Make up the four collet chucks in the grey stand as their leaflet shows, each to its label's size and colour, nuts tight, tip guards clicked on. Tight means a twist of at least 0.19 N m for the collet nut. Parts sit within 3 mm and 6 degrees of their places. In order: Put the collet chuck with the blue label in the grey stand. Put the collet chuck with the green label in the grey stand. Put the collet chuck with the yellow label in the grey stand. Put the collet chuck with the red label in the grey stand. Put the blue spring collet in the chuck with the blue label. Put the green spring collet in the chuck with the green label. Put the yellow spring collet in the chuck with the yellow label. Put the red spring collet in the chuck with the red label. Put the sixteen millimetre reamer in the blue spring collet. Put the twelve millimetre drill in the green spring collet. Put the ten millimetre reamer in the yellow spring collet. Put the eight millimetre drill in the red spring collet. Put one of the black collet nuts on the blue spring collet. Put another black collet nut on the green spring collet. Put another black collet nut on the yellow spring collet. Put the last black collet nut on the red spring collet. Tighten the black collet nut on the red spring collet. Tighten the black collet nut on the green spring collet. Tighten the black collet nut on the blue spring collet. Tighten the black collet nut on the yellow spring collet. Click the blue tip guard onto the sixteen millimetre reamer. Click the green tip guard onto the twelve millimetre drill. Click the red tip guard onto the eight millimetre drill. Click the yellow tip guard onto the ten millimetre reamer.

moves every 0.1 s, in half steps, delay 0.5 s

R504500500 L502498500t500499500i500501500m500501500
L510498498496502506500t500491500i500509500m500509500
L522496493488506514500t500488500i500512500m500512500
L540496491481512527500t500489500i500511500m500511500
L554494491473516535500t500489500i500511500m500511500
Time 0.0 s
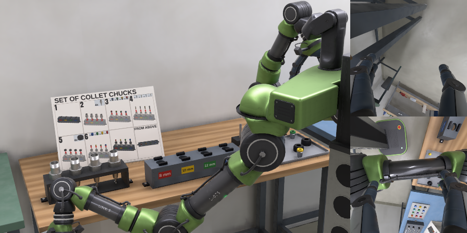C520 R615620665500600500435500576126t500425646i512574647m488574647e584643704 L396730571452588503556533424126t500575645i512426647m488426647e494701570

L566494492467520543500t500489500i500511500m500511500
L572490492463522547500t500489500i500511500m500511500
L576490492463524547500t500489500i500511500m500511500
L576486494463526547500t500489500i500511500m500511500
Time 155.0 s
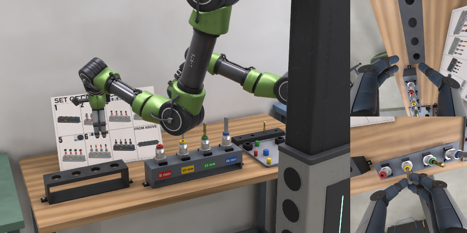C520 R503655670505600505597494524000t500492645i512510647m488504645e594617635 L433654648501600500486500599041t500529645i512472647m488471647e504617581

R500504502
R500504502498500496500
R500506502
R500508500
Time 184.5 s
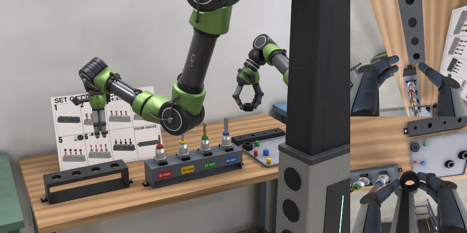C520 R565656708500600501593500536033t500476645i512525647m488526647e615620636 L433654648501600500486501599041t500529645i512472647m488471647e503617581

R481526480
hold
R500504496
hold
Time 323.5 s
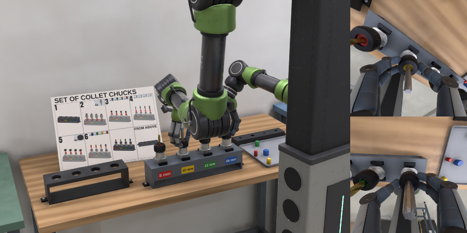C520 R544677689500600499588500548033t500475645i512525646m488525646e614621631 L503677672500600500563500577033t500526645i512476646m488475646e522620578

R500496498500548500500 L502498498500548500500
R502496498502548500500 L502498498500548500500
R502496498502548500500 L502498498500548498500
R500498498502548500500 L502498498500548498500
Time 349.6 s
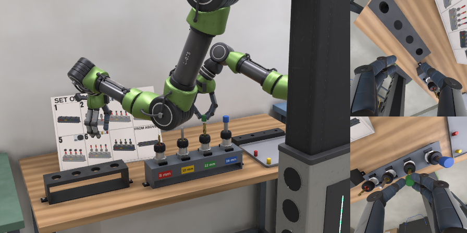C520 R523655681500600500600500508010t500486646i512512647m488513647e608620632 L433654649500600501538499592051t500535646i512467646m488467647e497614585

R504512500
R502512500
R502514498
R502512498
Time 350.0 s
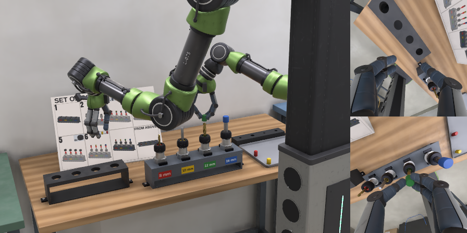C520 R523655681500600500600500508008t500487645i512512646m488513647e608620632 L433654649500600501538499592051t500535646i512467646m488467647e497614585

R504514498
R504512498
R504514500
R502512500
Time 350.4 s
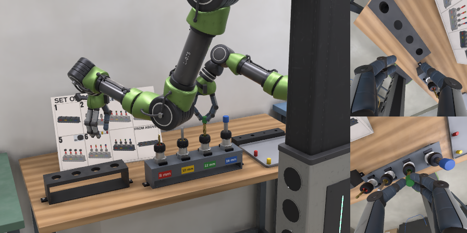C520 R523657681500600500600500508008t500487645i512511646m488513647e608620632 L433654649500600501538499592051t500535646i512467646m488467647e497614585

R502514500
R502512498
R502514498
hold
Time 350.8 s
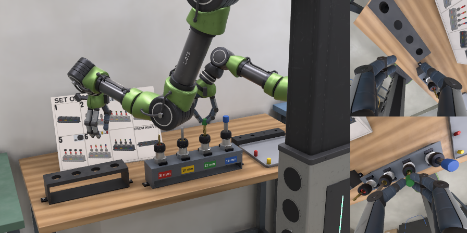C520 R523659681500600500600500508008t500487645i512511646m488513647e609620631 L433654649500600501538499592051t500535646i512467646m488467647e497614585

R504510500t500509497i500493498m500491497
Rt500511496i500492497
R504508500t500512495m500489496
Ri500492497
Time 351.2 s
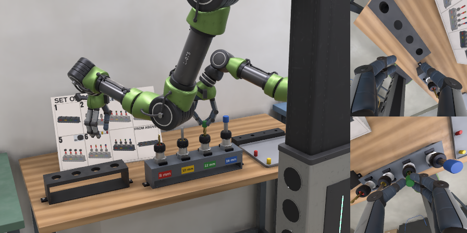C520 R523661681500600500600500508008t500487645i512511646m488513646e609620631 L433654649500600501538499592051t500535646i512467646m488467647e497614585

hold
Rt500509497i500494498m500492497
R504502498t500503499i500498499m500497499
R504498498t500499500i500501500m500501500
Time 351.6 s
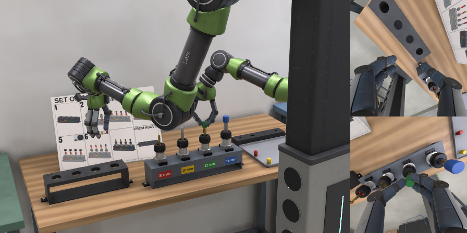C520 R523662681500600500600500508007t500487645i512511646m488513646e609620631 L433654649500600501538499592051t500535646i512467646m488467647e497614585

R504496498t500498500i500502500m500502500
R504490500500502500500t500497500i500503500m500503500
R504472500500506500500t500496500i500504500m500504500
R508450502500512500500t500493500i500509500m500508500
R526438513500522500500i500508501
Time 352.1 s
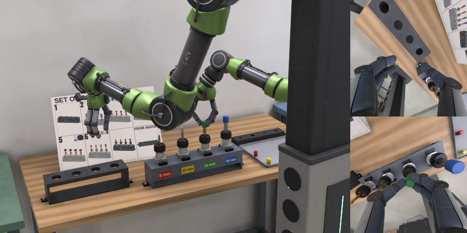C520 R523662681500600500600500508008t500487645i512511646m488513646e609620631 L433654649500600501538499592051t500535646i512467646m488467647e497614585

R553440527500530500500
R583464546500534500500
R608492559500536500500t500499500
R620520569500538500500
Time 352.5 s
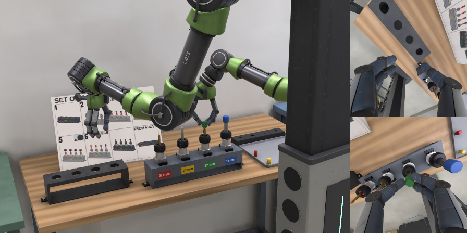C520 R523661681500600500600500507015t500483645i512514646m488516646e609620631 L433654649500600501538499592051t500535646i512467646m488467647e497614585

R624540571500540500500
R622556567500542500500
R618568565500542498500
R612580561502544498500
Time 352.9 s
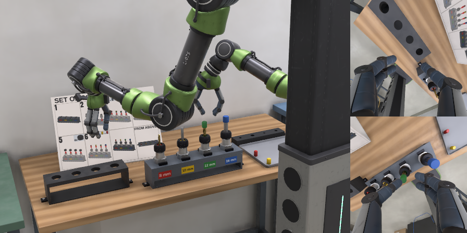C520 R530652685500600500600500493027t500478645i512521646m488522646e611621630 L433654649500600501538499592051t500535646i512467646m488467647e497614585

R606592557502542498500
R595604552502542498500
R585614546502542498500
R569624538502542500500
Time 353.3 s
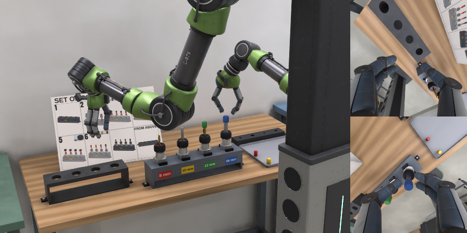C520 R549656696499600499596500471028t500477645i512522647m488522646e618621626 L433654649500600501538499592051t500535646i512467646m488467647e497614585

R553630529502542500500
R534622517502536500500
R520602509502528498500
R508566504
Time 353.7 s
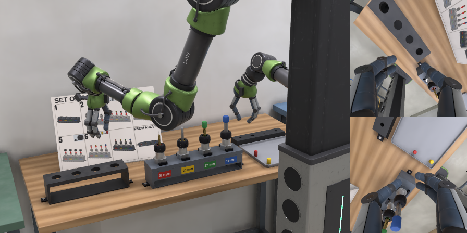C520 R566670706500600499586500449028t500477645i512522647m488522646e621621621 L433654649500600501538499592051t500535646i512467646m488467647e497614585

R504534500
hold
hold
hold
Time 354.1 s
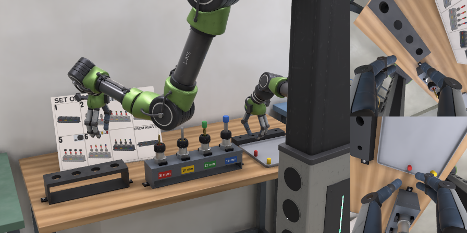C520 R575691712500600499572499431028t500477645i512522647m488523646e621621621 L433654649500600501538499592051t500535646i512467646m488467647e497614585

hold
hold
hold
R500500498
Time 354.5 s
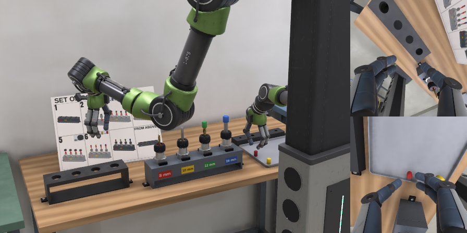C520 R576699712500600499567499426028t500477645i512522647m488523646e621621622 L433654649500600501538499592051t500535646i512467646m488467647e497614585

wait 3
R502514500t500503500i500496500m500497500
R502528502500500502500t500504500m500496500
R502538502i500497500
R502536500t500503499i500498499
R502524500t500501500i500499500
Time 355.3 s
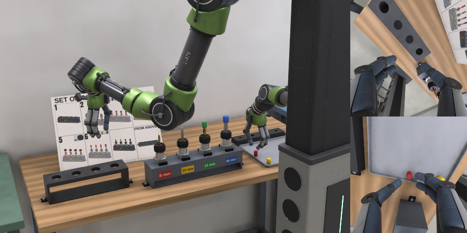C520 R576699712500600500567499426028t500477645i512522647m488523646e621621622 L433654649500600501538499592051t500535646i512467646m488467647e497614585

Rt500503499i500497499m500498499
Rt500507498i500494499m500495499
Rt500498501i500501501m500501501
Rt500497501m500501501
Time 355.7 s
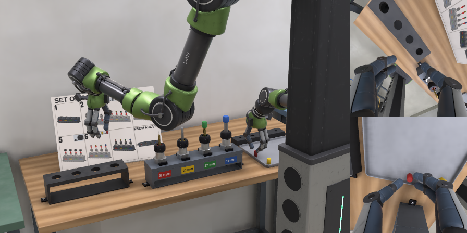C520 R576704712500600499567500426021t500481645i512518647m488519646e620621623 L433654649500600501538499592051t500535646i512467646m488467647e497614585

hold
Rt500503501i500495500m500495500
Rm500495500
Rt500504500m500495500
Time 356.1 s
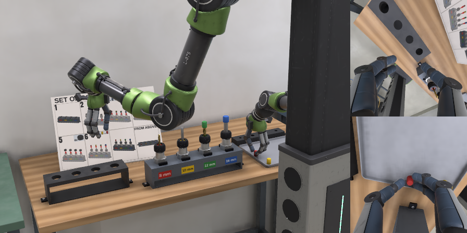C520 R576706712500600500567500426013t500485644i512515646m488516645e620621624 L433654649500600501538499592051t500535646i512467646m488467647e497614585

Rt500505500i500494500m500495500
Rt500505500i500495500m500495500
Rt500505500i500495500m500495500
Rt500502499i500499499m500499499
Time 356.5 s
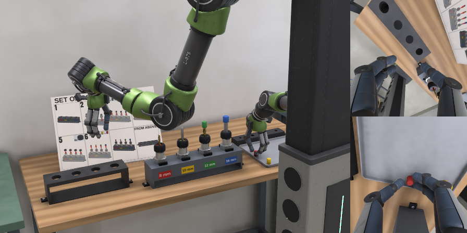C520 R576706712500600500567500426016t500483645i512515647m488516647e620621624 L433654649500600501538499592051t500535646i512467646m488467647e497614585

Rt500505497i500497498m500497498
Rt500506497i500496498m500495498
hold
hold
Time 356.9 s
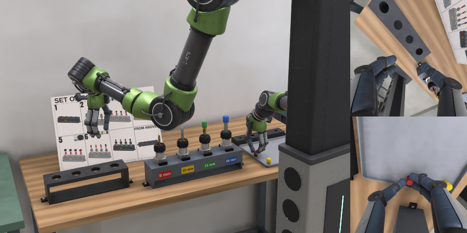C520 R576706712500600500567500426006t500487646i512510647m488512647e620621624 L433654649500600501538499592051t500535646i512467646m488467647e497614585

R498472500500496500500
R494442502500492500500m500495498
R474410507502484500500
R454394511500478500500
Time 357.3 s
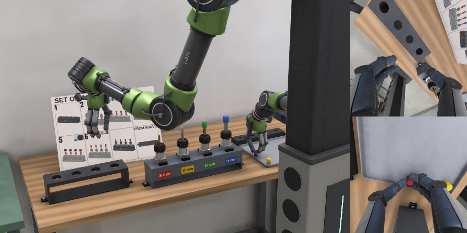C520 R576706712500600500567500426005t500488645i512509647m488512647e620621624 L433654649500600501538499592051t500535646i512467646m488467647e497614585

R428392512500472500500
R408398510500470500500
R394408503500470500500
R386416493500470500500
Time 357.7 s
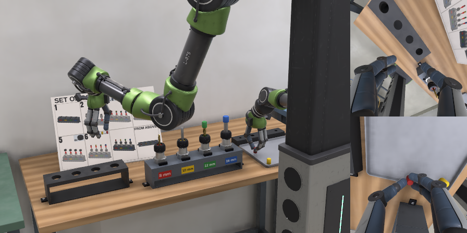C520 R575701713500600500569500428005t500488645i512509646m488511647e620621624 L433654649500600501538499592051t500535646i512467646m488467647e497614585

R382424483498470502500
R379430475498470502500
R379434467498468502500
R379438459500468500500
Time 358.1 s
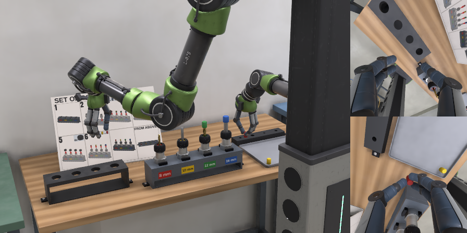C520 R564684715500600500579500439004t500488645i512509646m488511647e618621627 L433654649500600501538499592051t500535646i512467646m488467647e497614585

R379442453500470500500
R379446447500470502500
R380450441500470502500
R382454435500470502500
